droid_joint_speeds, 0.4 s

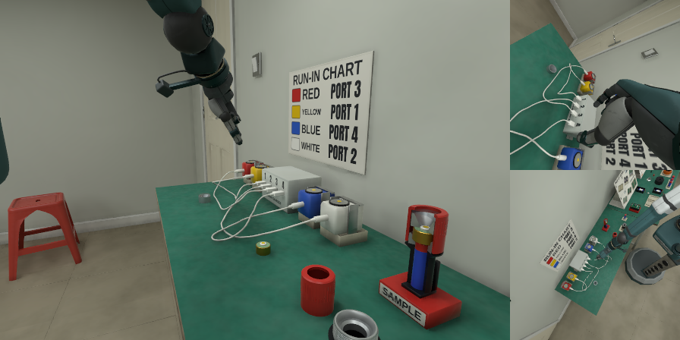R joints -78 37 103 -9 -34, 204 624 1007, 39 19 -90, -25 96 10, 40, tips 15 9 124, 15 84 125, 6 44 75. Torso joints 707. Base. Camera 354 19 1060, -18 96 -21, 98 18 -1

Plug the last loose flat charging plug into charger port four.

[0.03, -0.09, 0.05, 0.26, 0.66, 0.58, 0.000, 0.000, 0.000, 0.000, 0.000, 0.000, 0.000, 0.000, 0.000, 0.000, 0.000, 0.000, 0.000]
